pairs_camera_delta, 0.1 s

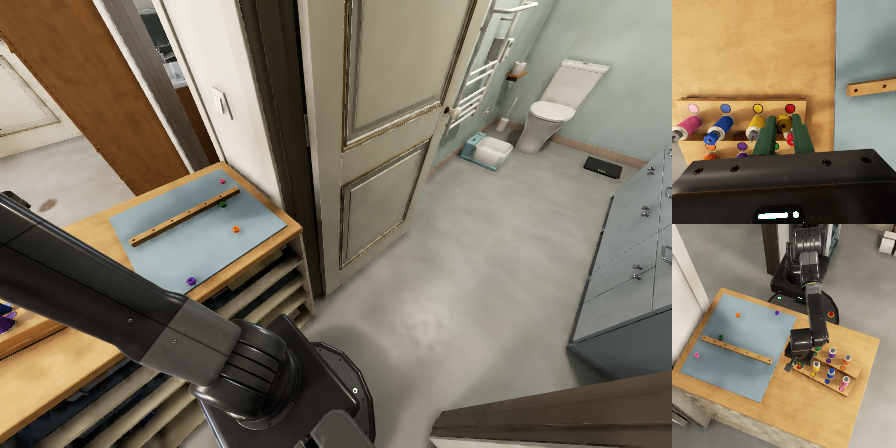R -720 47 543, 0 67 75, 74 -50 45, 19. Base. Head -45 48. Camera 576, 0 -67 -74

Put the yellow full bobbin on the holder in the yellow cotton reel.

position x=-7 y=+27 z=-29 rotation rx=-0.2 ry=-0.1 rz=+0.1 grip=-19 | base forward=+0 left=+0 turn_left=+0.0
